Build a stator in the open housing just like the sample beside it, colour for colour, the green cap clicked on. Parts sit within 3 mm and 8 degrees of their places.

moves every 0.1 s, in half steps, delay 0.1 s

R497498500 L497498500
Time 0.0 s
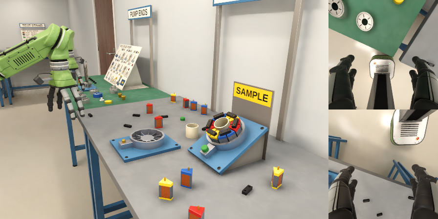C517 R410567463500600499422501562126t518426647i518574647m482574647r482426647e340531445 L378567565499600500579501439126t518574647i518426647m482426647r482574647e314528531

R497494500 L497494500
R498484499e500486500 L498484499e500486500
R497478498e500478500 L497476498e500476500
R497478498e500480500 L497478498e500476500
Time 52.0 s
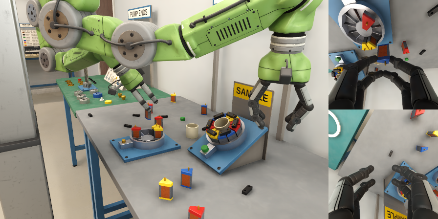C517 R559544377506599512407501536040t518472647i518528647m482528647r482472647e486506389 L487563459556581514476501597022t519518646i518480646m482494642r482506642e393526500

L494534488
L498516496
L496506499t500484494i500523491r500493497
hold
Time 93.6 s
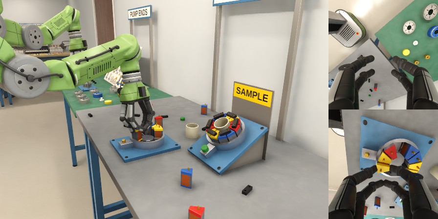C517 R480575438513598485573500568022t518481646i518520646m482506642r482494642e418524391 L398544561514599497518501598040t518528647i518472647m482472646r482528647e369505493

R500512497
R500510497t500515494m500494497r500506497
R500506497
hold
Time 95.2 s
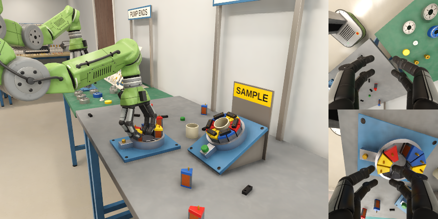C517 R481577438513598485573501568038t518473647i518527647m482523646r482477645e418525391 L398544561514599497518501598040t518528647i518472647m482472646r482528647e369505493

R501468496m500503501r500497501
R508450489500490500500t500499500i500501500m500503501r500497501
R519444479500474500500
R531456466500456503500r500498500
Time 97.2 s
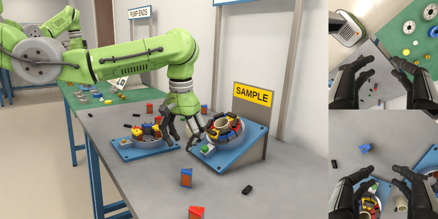C517 R513571403504600507411500547039t518472647i518528647m482528647r482472646e435513386 L398544561514599497518501598040t518528647i518472647m482472646r482528647e369505493

R503498443497452500500
R497502452497464500500
R498510464498478499500
R499512480498490499500
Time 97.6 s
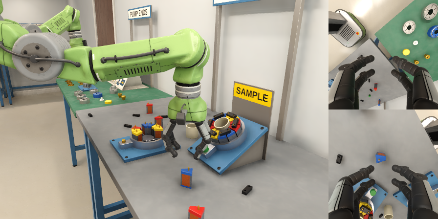C517 R513572393502600507402500521039t518472647i518528647m482528647r482472646e436512383 L398544561514599497518501598040t518528647i518472647m482472646r482528647e369505493

R499506492
hold
hold
hold
R498510499500498500500
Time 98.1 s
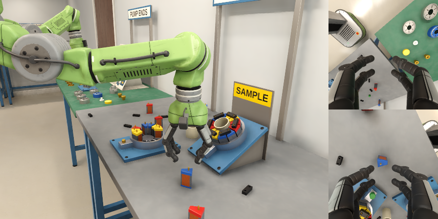C517 R514573392502600506402501520039t518472647i518528647m482528647r482472646e436512383 L398544561514599497518501598040t518528647i518472647m482472646r482528647e369505493

R501520498
R501530496e504502501
R501532496
R500528497
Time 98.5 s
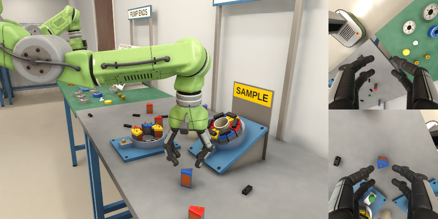C517 R514578392501600506402500519039t518472647i518528647m482528647r482472646e437513383 L398544561514599497518501598040t518528647i518472647m482472646r482528647e369505493

R498520496
R497510498
Rt500503500i500497500m500497500r500502500
Rt500509500i500491500m500491500r500508500
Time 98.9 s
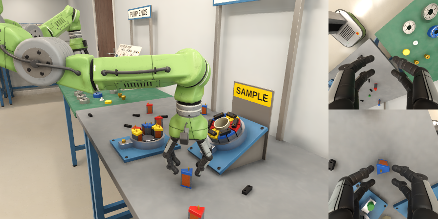C517 R514582391501600506402500519039t518472647i518528647m482528647r482472646e437514383 L398544561514599497518501598040t518528647i518472647m482472646r482528647e369505493

Rt500511500i500489500m500489500r500512500
Rt500504499i500494499m500494499r500506499
Rt500513495i500481493m500481493r500518493
Rt500522489i500468483m500471484r500529485
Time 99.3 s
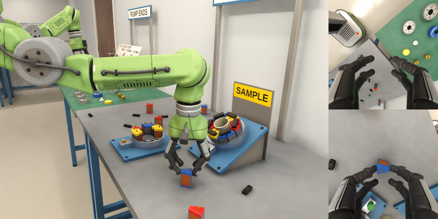C517 R514582391502600506402500519025t518480647i518521647m482518646r482482646e437514383 L398544561514599497518501598040t518528647i518472647m482472646r482528647e369505493

Rt500527486i500463479m500468481r500532482
Rt500526487i500464480m500480488r500520488
R498496499t500527487i500463480m500480489r500520489
R497482500t500526488i500463481
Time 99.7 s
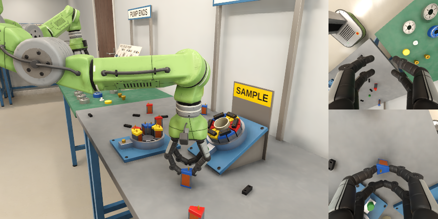C517 R514582391502600506402500519021t518482646i518519646m482505640r482495640e437514383 L398544561514599497518501598040t518528647i518472647m482472646r482528647e369505493

R494466505500504500500i500464481r500520490
R486452520500518500500
R477446533500534500500t500524489i500465482m500482490r500518490
R468446546500548500500i500466484m500483491r500517491
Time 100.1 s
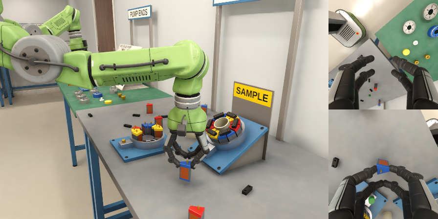C517 R512575394502600506404501527021t518482646i518519646m482505641r482495641e434512384 L398544561514599497518501598040t518528647i518472647m482472646r482528647e369505493

R462452554500558500500t500523490i500467484r500516491
R461460558500562500500t500522491i500468485m500484492r500515492
R462468557500564503500t500521491m500485492r500514492
R466474552500564503500i500469486r500513493
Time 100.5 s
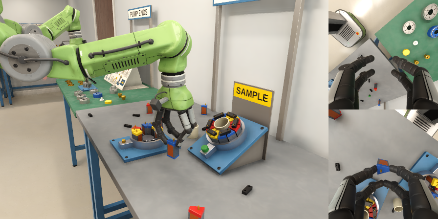C517 R506566404505600504419502559021t518482646i518519646m482505641r482495641e428513385 L398544561514599497518501598040t518528647i518472647m482472646r482528647e369505493

R468478548502564501500t500520492i500471487m500487493r500512494
R466478547502564501500t500519492i500472487m500488494
R465478549502566501500r500511494
R465480553500566500500t500518492i500473488m500489494r500510495
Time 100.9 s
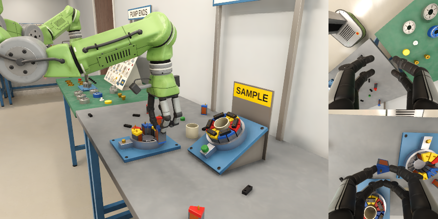C517 R498561416506600502460501592022t518482646i518519646m482505641r482494641e423514387 L398544561514599497518501598040t518528647i518472647m482472646r482528647e369505493

R464484558500564500500t500518493m500489495
R460488563502562501500i500474489m500490495e498498513
R459494562502558501500
R462510554502550501500r500509496
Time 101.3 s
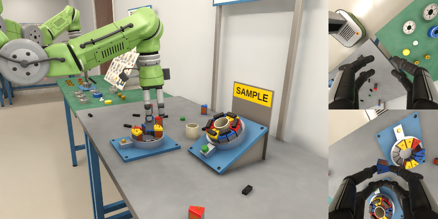C517 R491558429507600499505501600022t518481646i518519646m482505642r482494641e422515390 L398544561514599497518501598040t518528647i518472647m482472646r482528647e369505493

R469524544502540501500
R483528524502526501500t500517493i500476490m500491496r500508496
R493526507502512501500m500492496
R497516498t500516493r500507496
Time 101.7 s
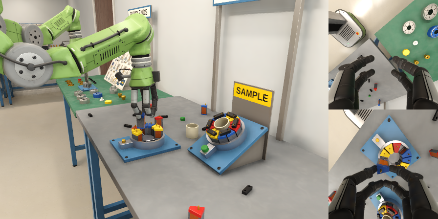C517 R486563437506600497530501595022t518481646i518519646m482505642r482494642e422518391 L398544562514599497518501598040t518528647i518472647m482472646r482528647e369505493

Rt500516494i500477491
R500498497r500507497
hold
hold
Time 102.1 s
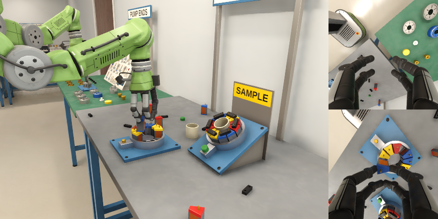C517 R486564437506600498530501595022t518481646i518520646m482505642r482494642e421519391 L398544561514599497518501598040t518528647i518472647m482472646r482528647e369505493

R502500501
R503502502500502497500
R503506500m500493497
R500510497
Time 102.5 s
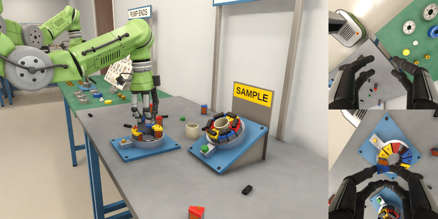C517 R486565437507600497531501595022t518481646i518520646m482505642r482494642e422519391 L398544561514599497518501598040t518528647i518472647m482472646r482528647e369505493

R500514497
R500518497
R500520497t500515494i500478491m500494497r500506497
R498522499
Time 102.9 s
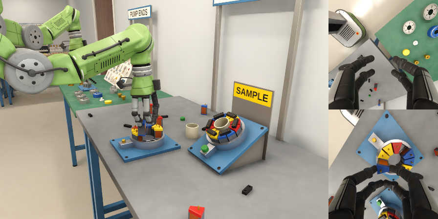C517 R486569437507600497531501595022t518481646i518520646m482506642r482494642e421521391 L398544561514599497518501598040t518528647i518472647m482472646r482528647e369505493

R497520498
R497516498
R498512496
R498512496
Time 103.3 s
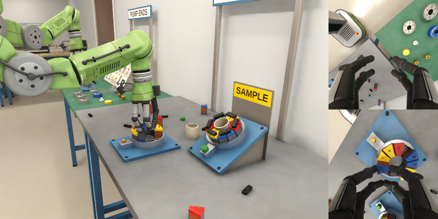C517 R486573437507600497531501595022t518481646i518520646m482506642r482494642e421522391 L398544561514599497518501598040t518528647i518472647m482472646r482528647e369505493

R501512496
R500512497
R498510499
R497512498
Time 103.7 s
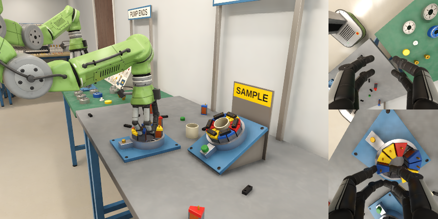C517 R486575437507600497531501595022t518481646i518519646m482506642r482494642e421523391 L398544561514599497518501598040t518528647i518472647m482472646r482528647e369505493

R497514498
R498514499t500517493i500478491m500492496r500507496
R501504498
hold
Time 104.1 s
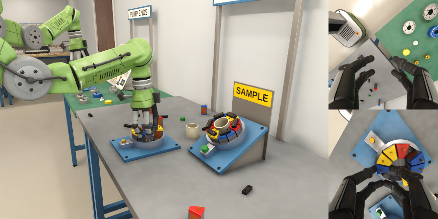C517 R486578437507600497531501595022t518481646i518519646m482505642r482494642e421524390 L398544561514599497518501598040t518528647i518472647m482472646r482528647e369505493

hold
Ri500476490m500492496r500508496
R498500499t500513495i500482493m500494497r500506497
Rt500504498i500494498m500498499r500502499
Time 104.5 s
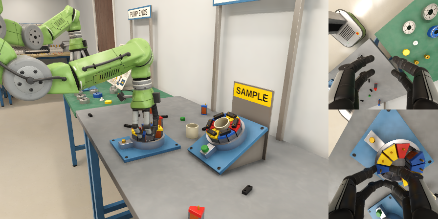C517 R486578437507600497531501595022t518481646i518519646m482505642r482494641e421524390 L398544561514599497518501598040t518528647i518472647m482472646r482528647e369505493

Rt500499500i500501500m500501500r500499500
Rt500499500i500501500m500501500r500499500
Rt500498500i500502500m500502500r500498500
Rt500498500i500502500m500502500r500498500
Rt500495500i500505500m500508501r500492501
Rt500495500i500506500m500514503r500487503
